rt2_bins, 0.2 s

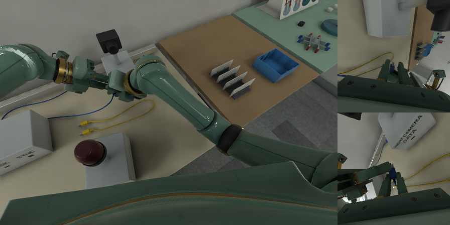R 456 144 124, 33 68 -65, 5 -70 -71, 16. L 486 155 132, 18 -68 -71, 6 -71 70, 23. Base. Camera 147 -8 513, 47 -6 -88, -12 -99 0

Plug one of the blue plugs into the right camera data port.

0 128 128 127 127 128 128 255 127 138 138 128 128 128 202 128 128 128
